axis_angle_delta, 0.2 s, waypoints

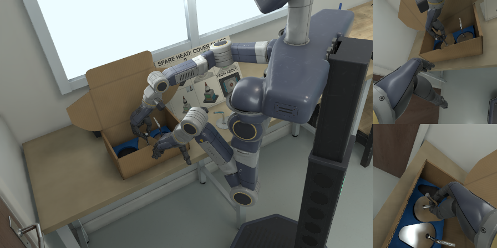R 569 130 955, -5 -6 -100, 64 76 -8, 0, tips 15 38 124, 24 52 125, 6 53 125, -11 43 56, -22 42 51. L 360 224 998, 0 0 -100, -100 0 0, 96, tips 15 12 123, 21 -106 124, 4 -106 125, -13 -107 122, -28 -104 102. Base. Camera -180 876 1807, 46 -64 -62, -85 -51 -11

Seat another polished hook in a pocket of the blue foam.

right position: 0.1 -0.1 -0.3; rotation: 0.46 -0.60 -0.66 0.3; gripper: 0.0; thumb: -0.1 1.0 -0.3; index: -0.1 -0.4 -0.1; middle: 0.0 -0.8 -0.4; ring: 0.0 0.0 0.0; little: 0.1 -0.1 0.0
left position: 0.0 -0.1 0.0
base: 0.0 0.0 0.0
